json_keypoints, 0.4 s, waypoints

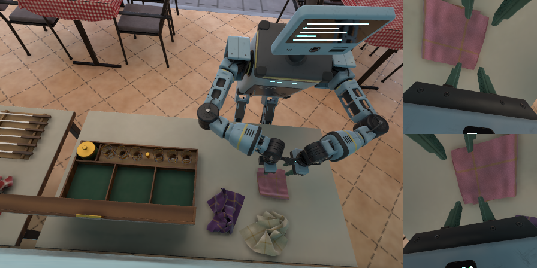R 527 -64 68, -1 15 -99, 100 -1 -1, 38. L 526 42 70, -1 -15 -99, -100 0 1, 38. Base. Camera 918 -418 1022, -50 3 -86, -5 100 6
{"right": {"points": [528.0, -82.6, 186.6, 497.5, -64.1, 68.3, 555.9, -64.7, 67.6]}, "left": {"points": [527.5, 60.0, 188.2, 497.3, 42.0, 69.9, 555.3, 42.0, 69.3]}, "base": [0.0, 0.0, 0.000]}

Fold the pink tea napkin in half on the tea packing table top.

{"right": {"points": [509.8, -82.2, 183.1, 480.3, -63.7, 64.6, 538.7, -64.3, 64.4]}, "left": {"points": [510.5, 60.5, 184.8, 480.8, 42.4, 66.3, 538.8, 42.3, 66.0]}, "base": [0.0, 0.1, 0.000]}
